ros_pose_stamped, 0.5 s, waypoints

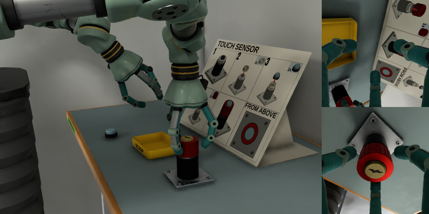R 527 -61 88, 0 0 -100, 18 -98 0, 62, tips 0 -39 146, 34 19 146, -34 20 146. L 533 199 143, 62 -2 -78, 58 69 44, 60, tips 0 38 146, 33 -19 147, -33 -19 147. Base. Camera 191 -865 409, 31 91 -26, 94 -34 -4
right_pose: {position: {x: 0.5265, y: -0.0615, z: 0.0879}, orientation: {x: -0.996, y: -0.089, z: -0.001, w: 0.002}}
right_gripper: {position: 0.0624}
right_thumb: {thumb_x: 0.0000, thumb_y: -0.0389, thumb_z: 0.1460}
right_index: {index_x: 0.0339, index_y: 0.0192, index_z: 0.1464}
right_middle: {middle_x: -0.0343, middle_y: 0.0202, middle_z: 0.1464}
left_pose: {position: {x: 0.5334, y: 0.1987, z: 0.1428}, orientation: {x: 0.377, y: 0.866, z: 0.121, w: 0.307}}
left_gripper: {position: 0.0600}
left_thumb: {thumb_x: 0.0000, thumb_y: 0.0382, thumb_z: 0.1464}
left_index: {index_x: 0.0327, index_y: -0.0191, index_z: 0.1465}
left_middle: {middle_x: -0.0328, middle_y: -0.0192, middle_z: 0.1465}
base: {forward: 0.0000, left: 0.0000, turn_left: 0.000}

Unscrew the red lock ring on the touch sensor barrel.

right_pose: {position: {x: 0.5259, y: -0.0613, z: 0.0880}, orientation: {x: -0.877, y: 0.481, z: -0.001, w: 0.000}}
right_gripper: {position: 0.0629}
right_index: {index_x: 0.0347, index_y: 0.0191, index_z: 0.1464}
right_middle: {middle_x: -0.0342, middle_y: 0.0203, middle_z: 0.1464}
left_pose: {position: {x: 0.5333, y: 0.1988, z: 0.1428}, orientation: {x: 0.377, y: 0.866, z: 0.121, w: 0.307}}
left_gripper: {position: 0.0607}
left_thumb: {thumb_x: 0.0000, thumb_y: 0.0384, thumb_z: 0.1464}
left_index: {index_x: 0.0327, index_y: -0.0193, index_z: 0.1461}
left_middle: {middle_x: -0.0328, middle_y: -0.0194, middle_z: 0.1461}
